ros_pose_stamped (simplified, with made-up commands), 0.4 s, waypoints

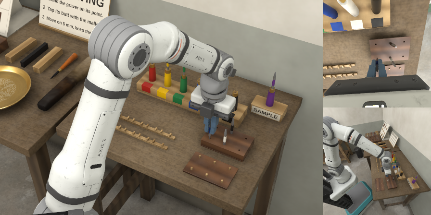R 380 -379 67, 0 0 -100, -60 -80 0, 6. Base. Camera -566 -135 1039, 73 -8 -68, -12 -99 -1
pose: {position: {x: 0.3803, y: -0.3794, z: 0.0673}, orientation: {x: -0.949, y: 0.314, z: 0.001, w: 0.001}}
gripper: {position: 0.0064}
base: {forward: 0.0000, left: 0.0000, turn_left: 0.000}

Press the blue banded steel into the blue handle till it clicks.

pose: {position: {x: 0.4152, y: -0.3797, z: 0.1463}, orientation: {x: -0.949, y: 0.314, z: 0.000, w: 0.001}}
gripper: {position: 0.0004}
